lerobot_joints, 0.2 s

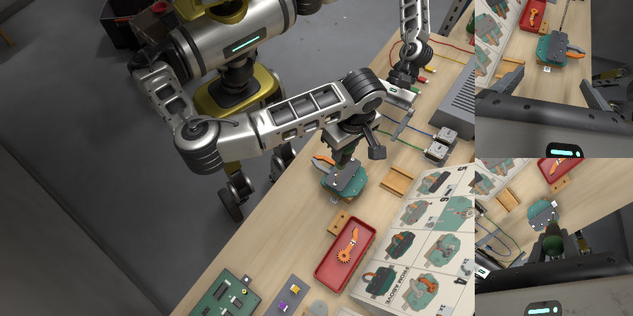R joints 101 4 -89 80 -79 94 -103, 423 53 235, -1 -1 -100, 1 -100 1, 29. L joints 82 87 -106 122 -57 35 -64, 364 225 119, 26 -72 -65, -94 -34 0, 110. Torso joints 464. Base. Camera 661 -258 881, -49 14 -86, 50 85 -15
{"right_j1.pos": 100.6, "right_j2.pos": 3.5, "right_j3.pos": -89.0, "right_j4.pos": 80.4, "right_j5.pos": -79.3, "right_j6.pos": 94.2, "right_j7.pos": -103.3, "right_grip.pos": 26, "left_j1.pos": 82.1, "left_j2.pos": 87.3, "left_j3.pos": -106.1, "left_j4.pos": 121.5, "left_j5.pos": -56.5, "left_j6.pos": 34.8, "left_j7.pos": -64.3, "left_grip.pos": 100, "t1.pos": 464.2, "forward.pos": 0.0, "left.pos": 0.0, "turn_left.pos": 0.0}

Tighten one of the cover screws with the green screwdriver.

{"right_j1.pos": 99.5, "right_j2.pos": 3.6, "right_j3.pos": -87.7, "right_j4.pos": 81.0, "right_j5.pos": -80.9, "right_j6.pos": 95.3, "right_j7.pos": -129.7, "right_grip.pos": 0, "left_j1.pos": 82.1, "left_j2.pos": 87.2, "left_j3.pos": -106.2, "left_j4.pos": 121.5, "left_j5.pos": -56.5, "left_j6.pos": 34.8, "left_j7.pos": -64.3, "left_grip.pos": 100, "t1.pos": 464.2, "forward.pos": -0.2, "left.pos": 0.0, "turn_left.pos": 0.0}
